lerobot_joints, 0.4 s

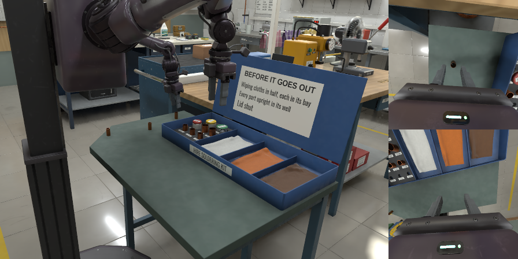R joints 127 49 -120 126 -75 19 163, 391 -193 282, -1 0 -100, 0 -100 0, 53. L joints 75 60 -96 80 -61 -9 117, 536 392 77, 17 3 -98, 14 -99 0, 36. Torso joints 785. Base. Camera -146 -984 562, 46 80 -37, 87 -49 3
{"right_j1.pos": 127.5, "right_j2.pos": 48.8, "right_j3.pos": -120.4, "right_j4.pos": 125.9, "right_j5.pos": -75.1, "right_j6.pos": 18.9, "right_j7.pos": 163.0, "right_grip.pos": 48, "left_j1.pos": 74.7, "left_j2.pos": 59.9, "left_j3.pos": -96.1, "left_j4.pos": 80.2, "left_j5.pos": -60.5, "left_j6.pos": -9.0, "left_j7.pos": 117.2, "left_grip.pos": 33, "t1.pos": 784.6, "forward.pos": 0.0, "left.pos": 0.0, "turn_left.pos": 0.0}

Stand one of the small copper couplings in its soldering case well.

{"right_j1.pos": 127.5, "right_j2.pos": 48.8, "right_j3.pos": -120.4, "right_j4.pos": 125.9, "right_j5.pos": -75.1, "right_j6.pos": 18.9, "right_j7.pos": 163.0, "right_grip.pos": 48, "left_j1.pos": 74.4, "left_j2.pos": 59.5, "left_j3.pos": -96.1, "left_j4.pos": 79.7, "left_j5.pos": -60.2, "left_j6.pos": -9.1, "left_j7.pos": 117.1, "left_grip.pos": 33, "t1.pos": 784.6, "forward.pos": 0.0, "left.pos": 0.0, "turn_left.pos": 0.0}
